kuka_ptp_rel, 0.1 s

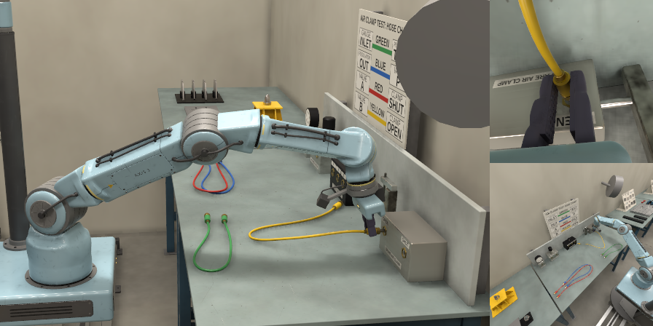R joints 25 57 29 48 -46 78 -25, 762 -169 922, 23 -1 -97, 0 100 -1, 13. Torso joints 429. Base. Camera 248 -1554 1519, 15 94 -30, 99 -16 2

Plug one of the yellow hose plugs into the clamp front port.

PTP_REL {A1 -0.03, A2 0.06, A3 -0.01, A4 -0.11, A5 -0.02, A6 0.06, A7 -0.05}
GRIP(0.0)
